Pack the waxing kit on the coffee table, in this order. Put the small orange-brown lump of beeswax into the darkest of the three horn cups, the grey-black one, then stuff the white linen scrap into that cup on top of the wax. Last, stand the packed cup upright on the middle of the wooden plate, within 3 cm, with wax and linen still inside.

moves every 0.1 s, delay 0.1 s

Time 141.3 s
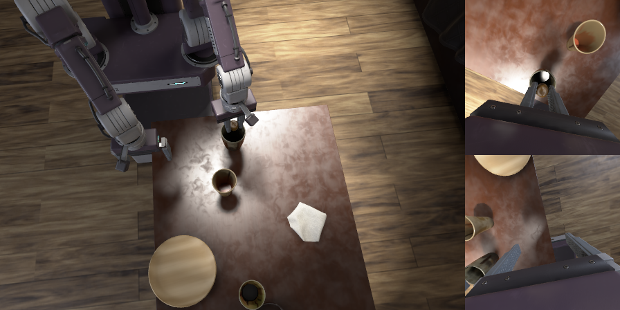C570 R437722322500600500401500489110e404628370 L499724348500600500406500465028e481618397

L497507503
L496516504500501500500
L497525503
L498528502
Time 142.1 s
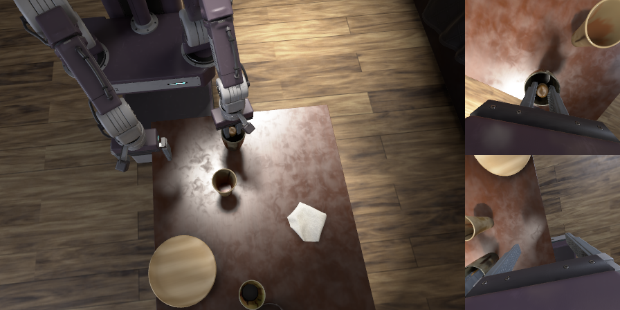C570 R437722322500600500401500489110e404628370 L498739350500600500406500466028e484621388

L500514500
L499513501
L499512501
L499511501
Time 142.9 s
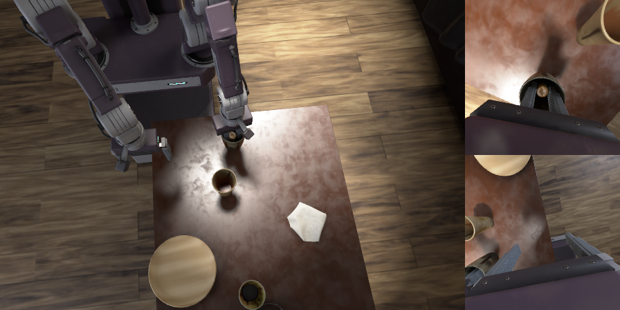C570 R437722322500600500401500489110e404628370 L498747349500600500406500466028e486625381

hold
L499499501500500500515
L499499501500500500503
hold
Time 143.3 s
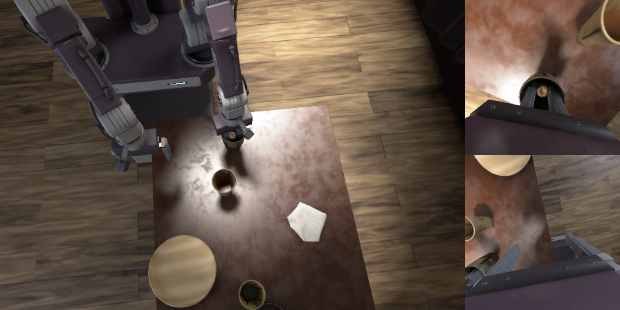C570 R437722322500600500401500489110e404628370 L498747350500600500406500466028e486625381

hold
hold
hold
hold
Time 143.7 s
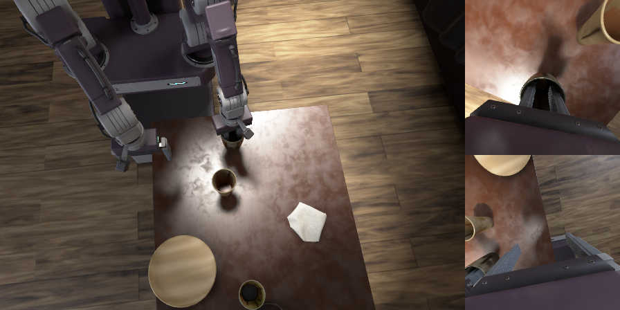C570 R437722322500600500401500489110e404628370 L498747350500600500406500466031e486625381

L500493500500500500494
L500485500
L500476500
L500469500
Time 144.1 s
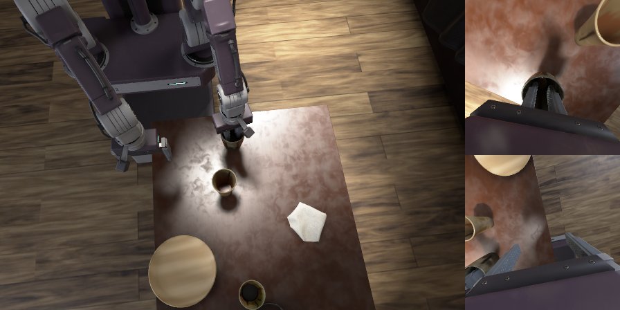C570 R437722322500600500401500489110e404628370 L498743349500600500406500466025e486624383

L502460498499500500500
L506456494499499500500
L518470480497496499500
L531490466496494498500
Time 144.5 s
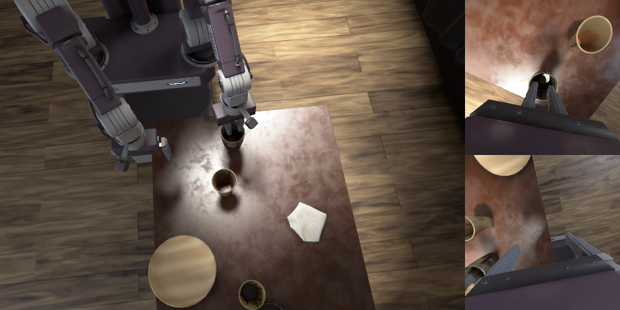C570 R437722322500600500401500489110e404628370 L500727347501600498406500465025e482619394

L538504458495493498500
L539508457494494497500
L538509457493494496500
L538508457493495496500
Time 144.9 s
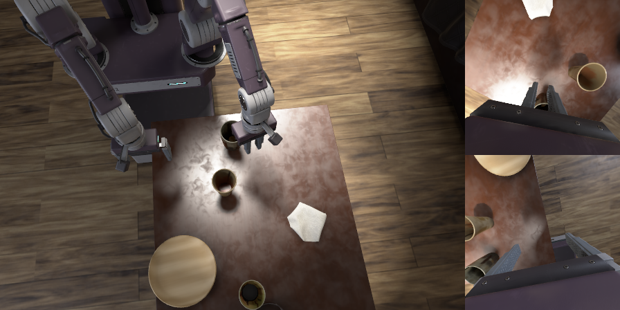C570 R437722322500600500401500489110e404628370 L515729330504600491410500457025e489623385

L539508456493496496500
L540507456493496496500
L540507457493496496500
L539507457493497496500
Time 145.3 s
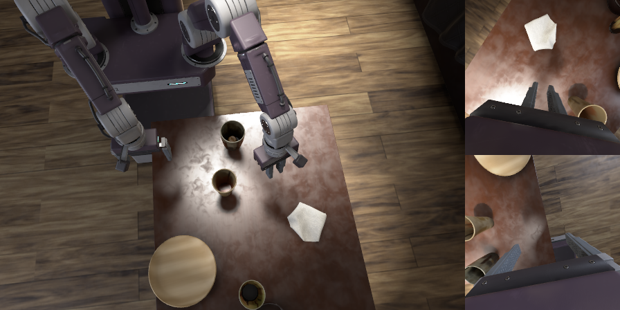C570 R437722322500600500401500489110e404628370 L531732312509598484413500451025e497632373

L539509457493497495500
L538510458493497495500
L534512463494498496500
L528515469495499497500
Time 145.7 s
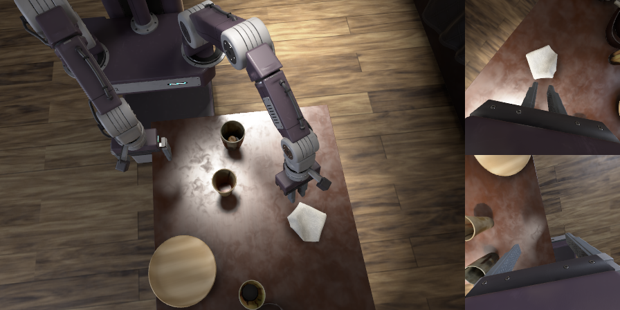C570 R437722322500600500401500489110e404628370 L547736295514596477415500448025e505646363

L519516479496499497500
L510515488497499498500
L504508495
L501503498
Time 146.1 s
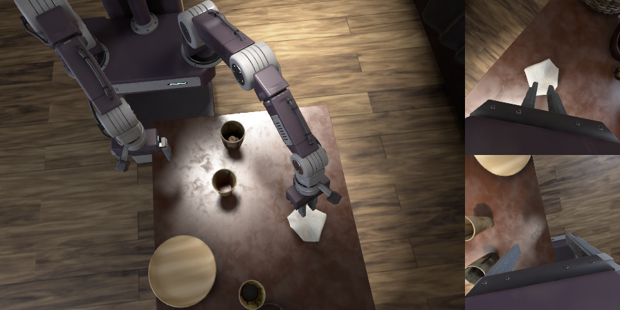C570 R437722322500600500401500489110e404628370 L554743287517595473415500447025e510659358

hold
hold
hold
L500506501499500500526
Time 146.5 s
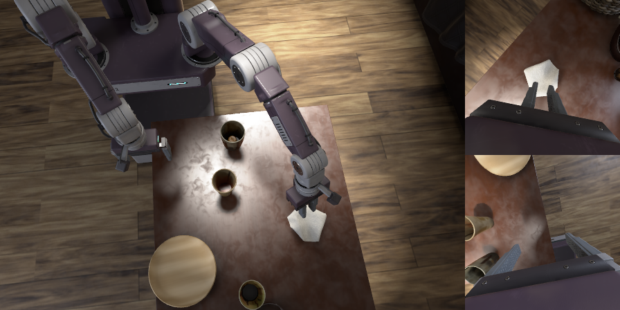C570 R437722322500600500401500489110e404628370 L554743287517595473415500447025e510660358

L500515502
L501524501
L502527499
L503525497
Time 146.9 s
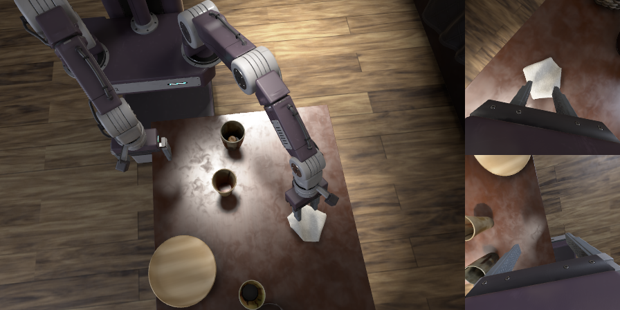C570 R437722322500600500401500489110e404628370 L554750287517595472415499447051e511662357

L504520496500499499500
L503514496
L502509497
L501504498
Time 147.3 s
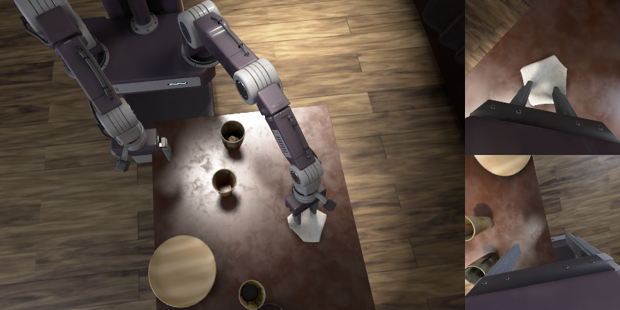C570 R437722322500600500401500489110e404628370 L556759285518595473416500446051e512670355

hold
hold
L499501501500501500490
L499501501500501500490
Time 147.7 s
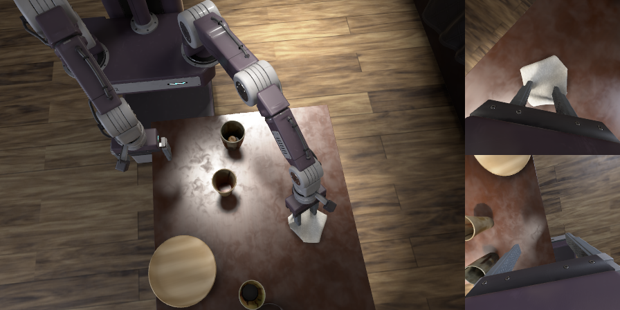C570 R437722322500600500401500489110e404628370 L556759285518594472416500446051e512672354

L498501502500500500490
L498501502500500500490
L498501502500500500490
L499501502500500500490
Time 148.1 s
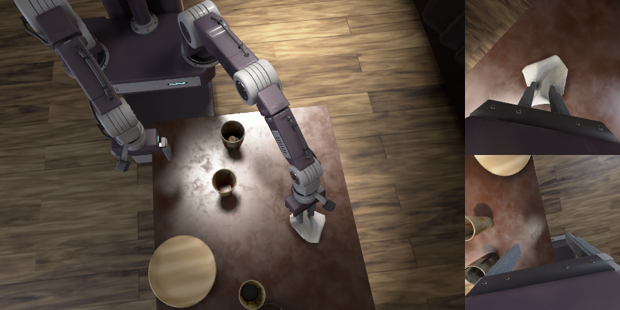C570 R437722322500600500401500489110e404628370 L556759285518594472415500447031e512671354

L499501501500500500490
L499499501500500501490
L499494501500500501490
L499485501500500500494
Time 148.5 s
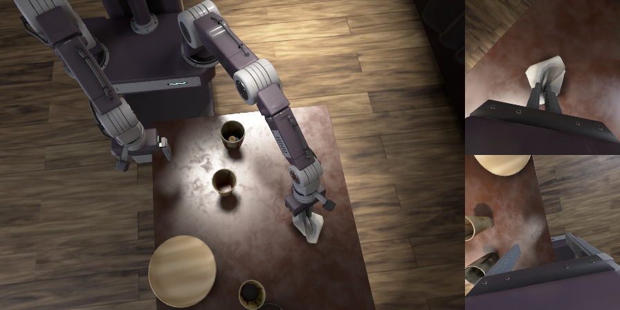C570 R437722322500600500401500489110e404628370 L556759286517594472415500447011e512671355

L498474501500500500495
L497466502501501500500
L493460506502505501495
L490458510504508502500
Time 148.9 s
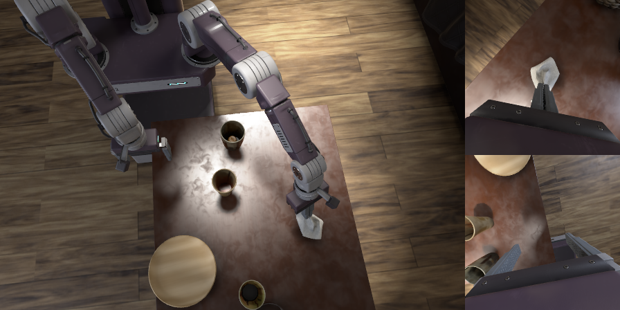C570 R437722322500600500401500489110e404628370 L555748286517595472415500448002e511665356

L488464513504510502500
L488474513504510502500
L490484511504508502500
L493490508503505502500
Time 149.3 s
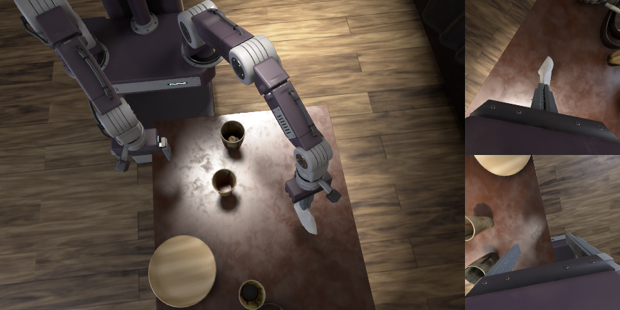C570 R437722322500600500401500489110e404628370 L550735291511596475409500460002e510655360

L496495504502503501500
hold
hold
hold
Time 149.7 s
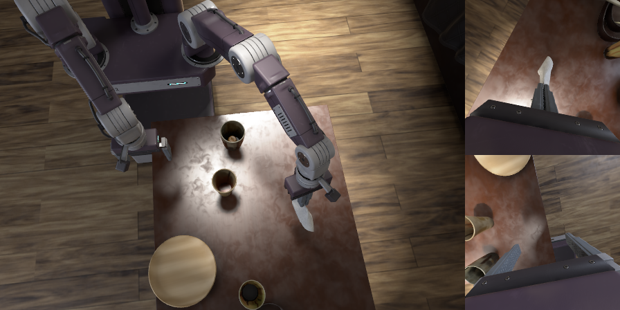C570 R437722322500600500401500489110e404628370 L549734292509597478407500463002e509655360

hold
hold
hold
L496490504500501500500
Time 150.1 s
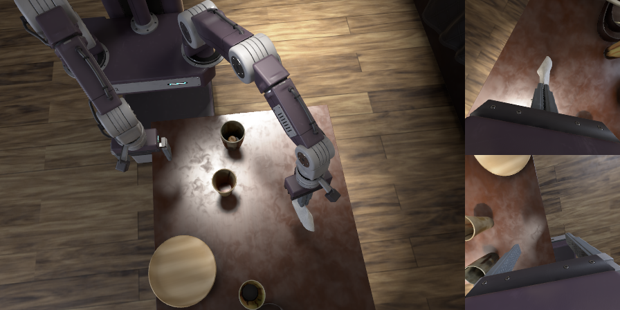C570 R437722322500600500401500489110e404628370 L549734292509597478407500463002e509655360

L491483510501503500500
L482480520502507500500
L474481529503510501500
L467483535504513502500
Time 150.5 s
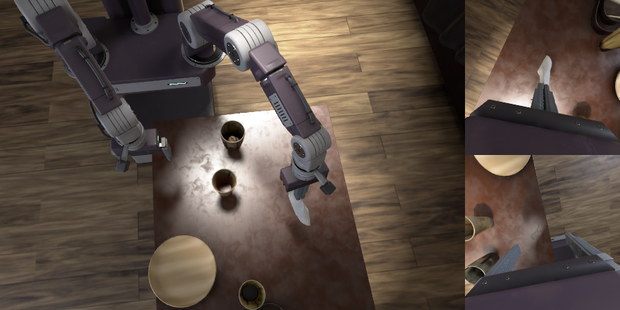C570 R437722322500600500401500489110e404628370 L544728298508597478405501469002e507647363

L463486538506515502500
L462489540506515501500
L463489541506516501500
L463490542506516501500
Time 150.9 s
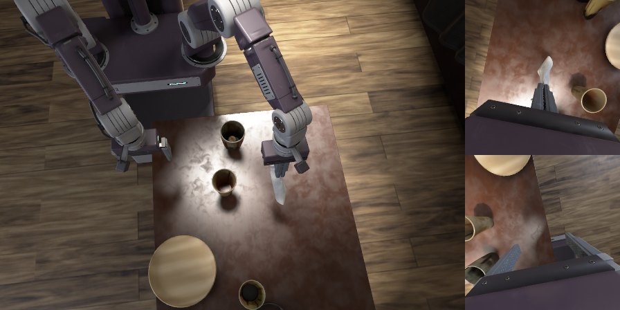C570 R437722322500600500401500489110e404628370 L530723313503599483401501489002e499633374

L462490541507516501500
L462491541507517501500
L464490541506517500500
L465491541505517500500
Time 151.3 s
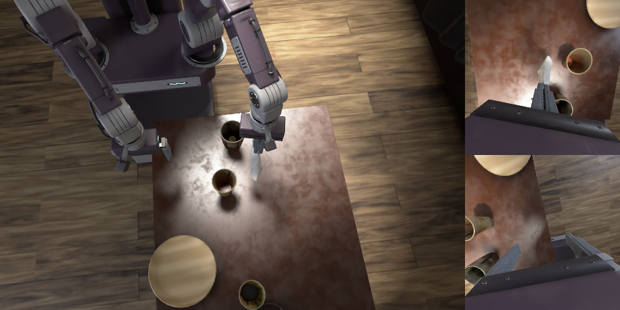C570 R437722322500600500401500489110e404628370 L515719330499600491401501513002e490623385

L466492539505517500500
L470495534505516500500
L475497527505514499500
L483500519504510500500
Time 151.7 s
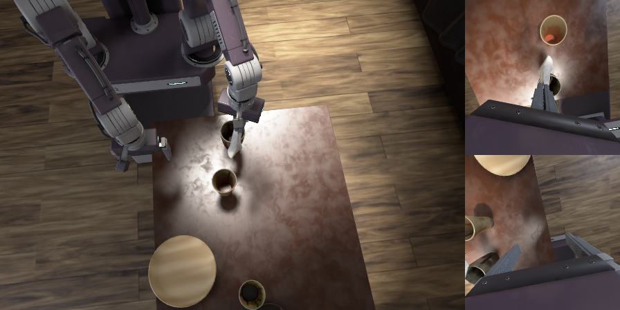C570 R437722322500600500401500489110e404628370 L502716345500600497406501535002e482618398

L489502512502506500500
L494502506
L498501503
hold
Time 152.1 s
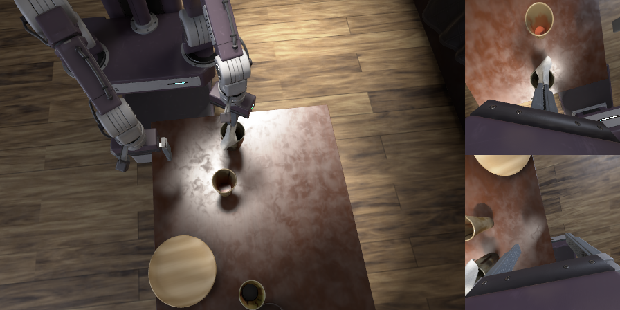C570 R437722322500600500401500489110e404628370 L498717349500600499409500542002e479617402

hold
L499499500500501500500
hold
hold
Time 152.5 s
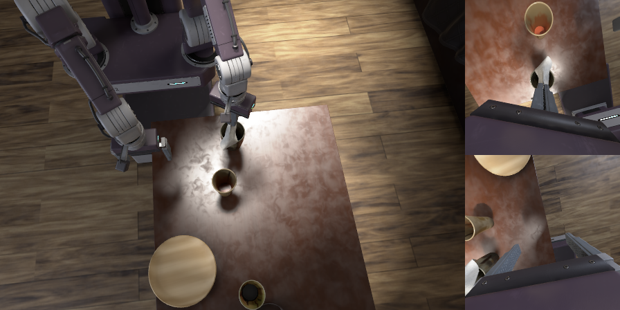C570 R437722322500600500401500489110e404628370 L498717349500600499410500543002e479617402

hold
hold
L500501501
L502510502500499500500
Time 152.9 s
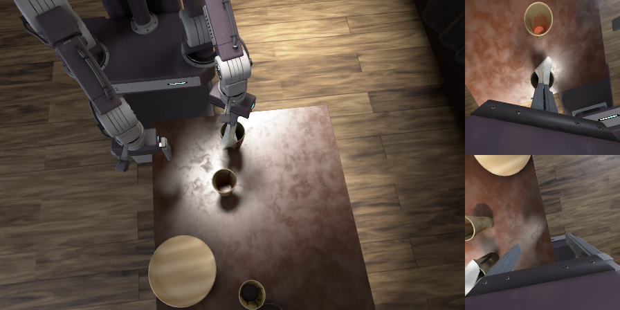C570 R437722322500600500401500489110e404628370 L498717349500600499410500543002e479617402

L503521503500498500500
L503530502
L501533501
L500531501
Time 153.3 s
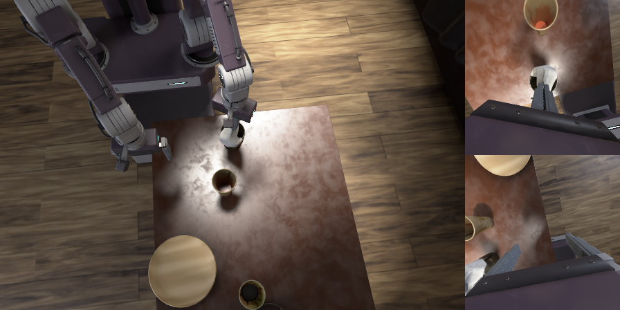C570 R437722322500600500401500489110e404628370 L499727350499600500409499541002e481618397

L499527501
L499525501
L499524501
L499524500
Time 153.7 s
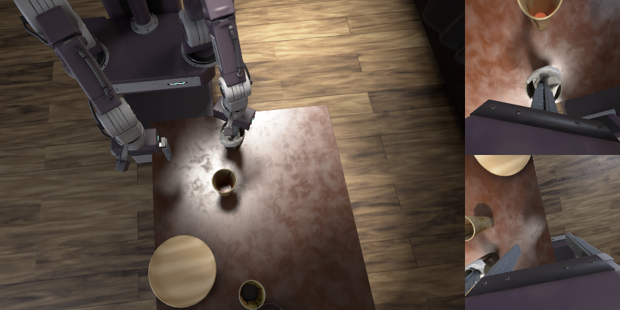C570 R437722322500600500401500489110e404628370 L499739350500600500409500541002e484621389

L500523500
L500521500
L499517500
L499509500
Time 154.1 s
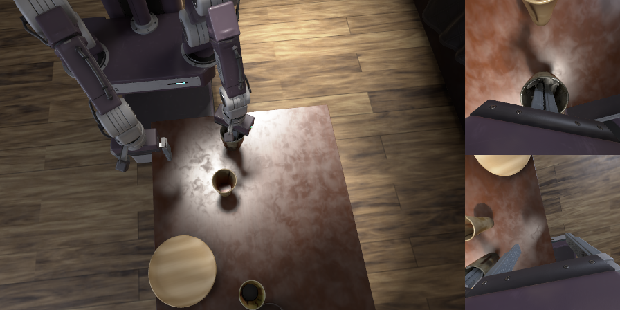C570 R437722322500600500401500489110e404628370 L499749350499600500409500541002e488625381

hold
L500499501
hold
hold
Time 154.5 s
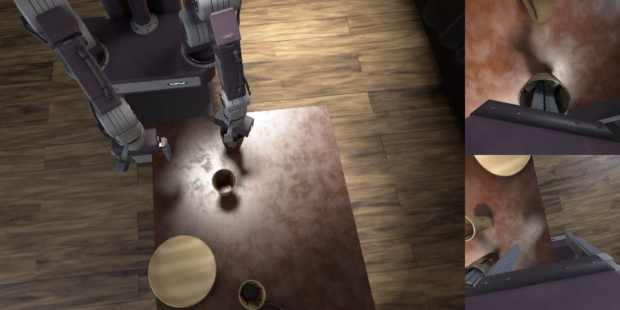C570 R437722322500600500401500489110e404628370 L499751350500600499409500541002e488626379

L499498500500500500514
hold
L500498500
L500497501
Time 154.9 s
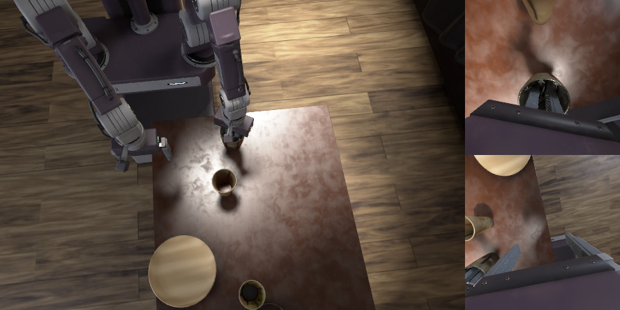C570 R437722322500600500401500489110e404628370 L499750350500600500409500541016e488626379

L500491501
L499484501
L500476500
L500470501500499500500
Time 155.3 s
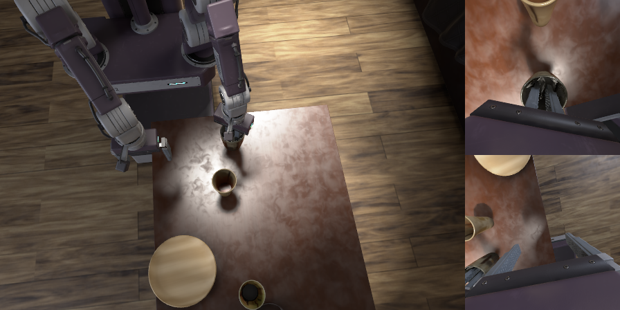C570 R437722322500600500401500489110e404628370 L499746350500600499409500541016e487624382

L503466503500498500500
L506465504501497500500
L506471504501497500500
L505481504500497500500
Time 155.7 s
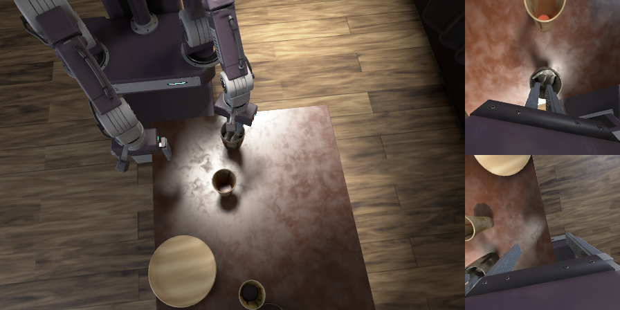C570 R437722322500600500401500489110e404628370 L500732351500600499408500539016e484620392

L502490502
hold
L500499501
L500500501
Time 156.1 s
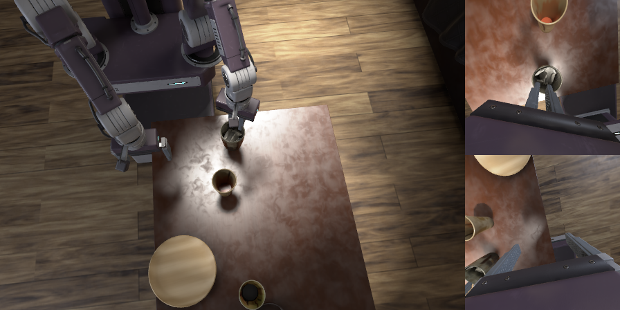C570 R437722322500600500401500489110e404628370 L501728352500600499407500537016e482618396

hold
hold
hold
L500500500
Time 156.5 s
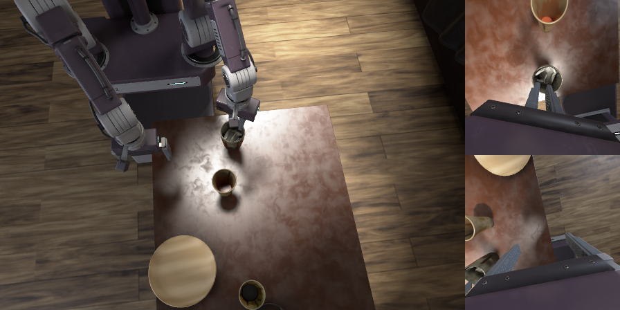C570 R437722322500600500401500489110e404628370 L501729352500600499407500537016e482618396

hold
hold
L499499500
hold
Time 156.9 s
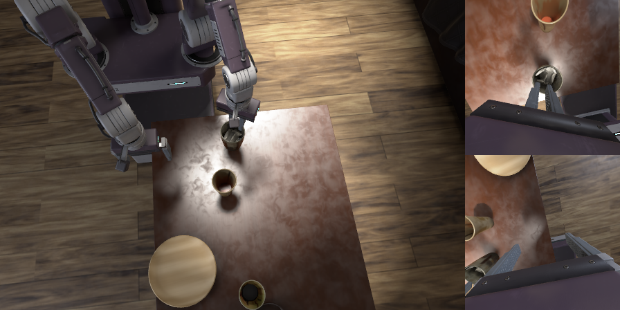C570 R437722322500600500401500489110e404628370 L502729352500600499407500537016e483619396

hold
L500499501500500500540
L500499501500500500540
L499499500500500500540
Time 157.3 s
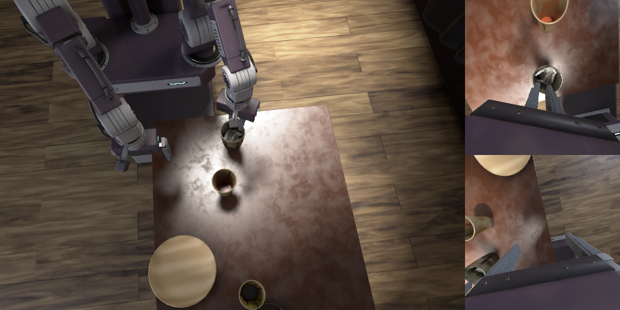C570 R437722322500600500401500489110e404628370 L502729352500600499407500537025e483619396

L499499500500500500540
L500499500500500500540
L500500501500500500524
hold
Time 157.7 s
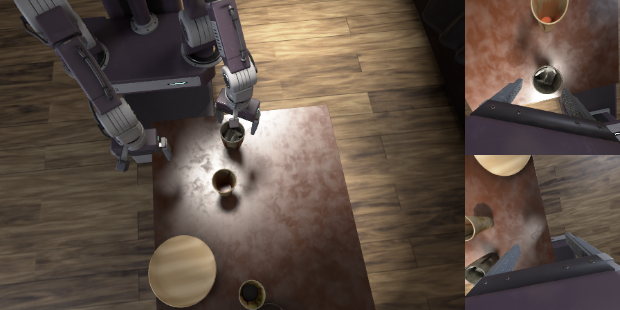C570 R437722322500600500401500489110e404628370 L502729352499600499407500537104e483619396

hold
L499499500499501500500
L498499498496503501500
L497499497493505503500
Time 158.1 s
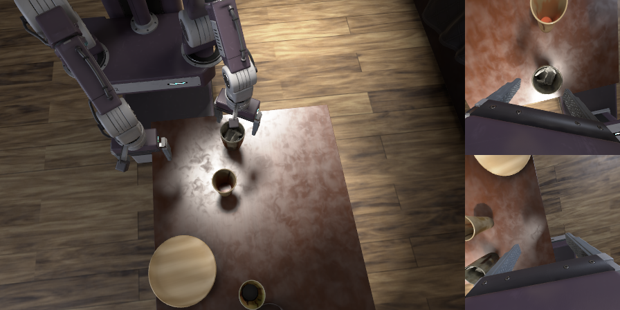C570 R437722322500600500401500489110e404628370 L501729352499600498407500538104e483619396

L496499496490507505500
L495499496488509506500
L495499495487510507500
L495499495487510507500
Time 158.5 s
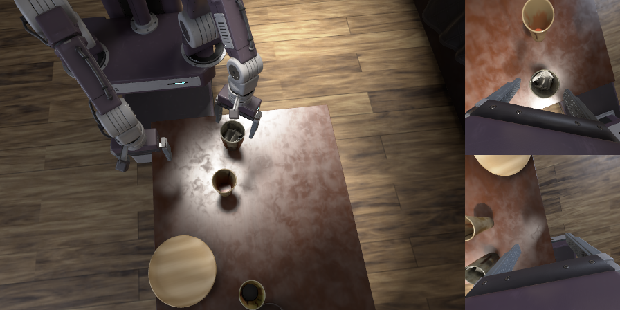C570 R437722322500600500401500489110e404628370 L500729350491598484412499548104e483618400

L494499496487511508500
L494498496487511508500
L494498495487511509500
L494498495488511509500
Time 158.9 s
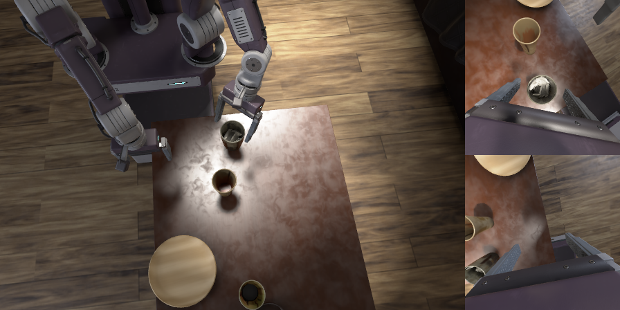C570 R437722322500600500401500489110e404628370 L497729348476592469420500560104e485618401

L494498496488510510500
L493501497489510510500
L494508497490509509500
L496517498493507507500
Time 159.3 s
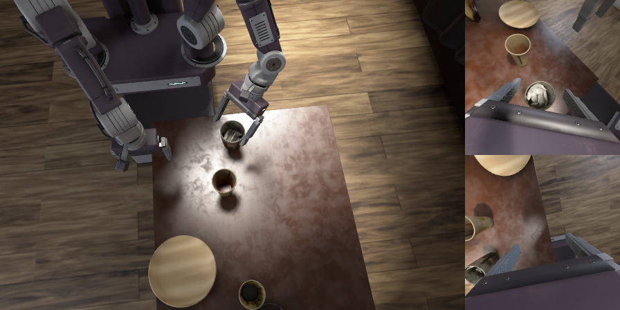C570 R437722322500600500401500489110e404628370 L495729346458582460430499572104e494620397

L498525500
L499525501
L499519501
L499511501
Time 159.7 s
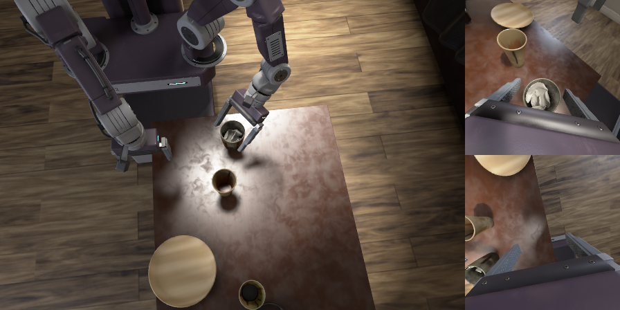C570 R437722322500600500401500489110e404628370 L494739346452577458434499575104e505627390

L499504501
hold
hold
L500499500500500500469
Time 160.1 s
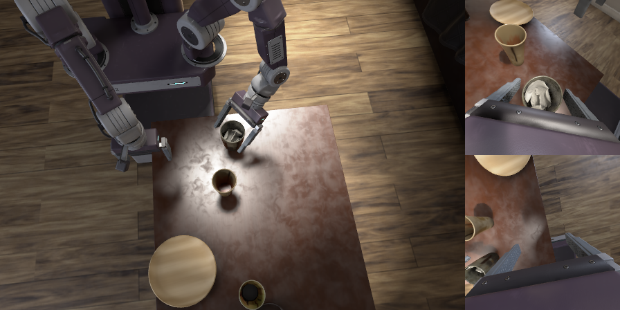C570 R437722322500600500401500489110e404628370 L494741346453578458433499575104e507629389

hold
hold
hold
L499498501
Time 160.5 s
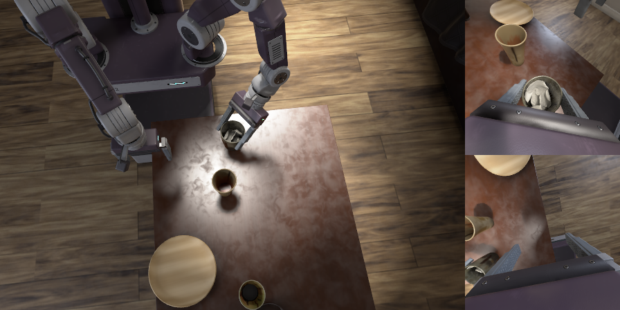C570 R437722322500600500401500489110e404628370 L494741346453578458433499575078e508629389

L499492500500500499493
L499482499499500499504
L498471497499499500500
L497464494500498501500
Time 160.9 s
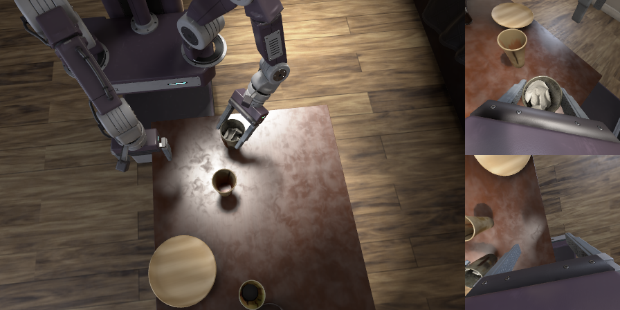C570 R437722322500600500401500489110e404628370 L494736345454578458433500574079e505627391

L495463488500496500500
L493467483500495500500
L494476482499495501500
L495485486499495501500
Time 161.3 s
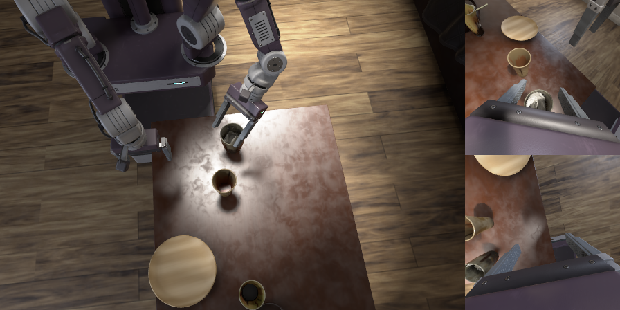C570 R437722322500600500401500489110e404628370 L492722340456578456429500570079e493620397

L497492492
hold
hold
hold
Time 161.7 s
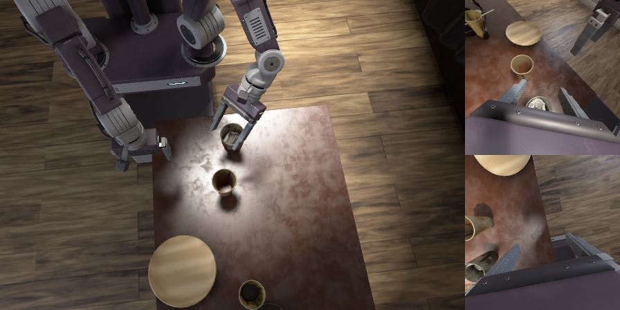C570 R437722322500600500401500489110e404628370 L491719337457577453426500568072e490619399

L500500501500500500532
hold
L499499500
hold
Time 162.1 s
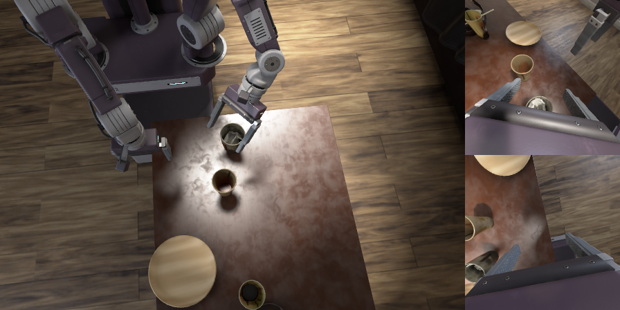C570 R437722322500600500401500489110e404628370 L492720337457577453426500568104e490619399

L501503503500501500500
L504511510500503500500
L507522515500505500500
L508533517500506499500
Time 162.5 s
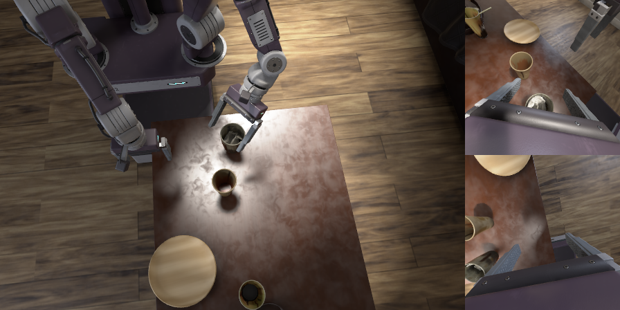C570 R437722322500600500401500489110e404628370 L493723339456577455428500570104e492620398

L506537514500505499500
L502534508
L501527503
L500519501
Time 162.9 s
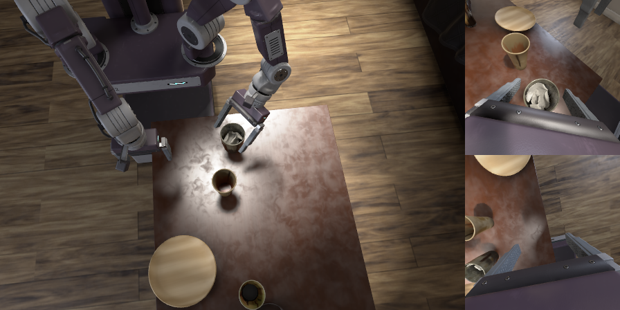C570 R437722322500600500401500489110e404628370 L495737344453577457432500574104e504626391

L500511501
hold
L499500501
hold
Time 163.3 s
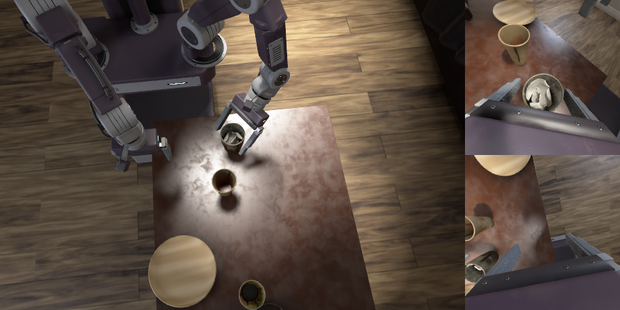C570 R437722322500600500401500489110e404628370 L495742344454578457432500573104e508630388

hold
L500499500500500500467
hold
hold
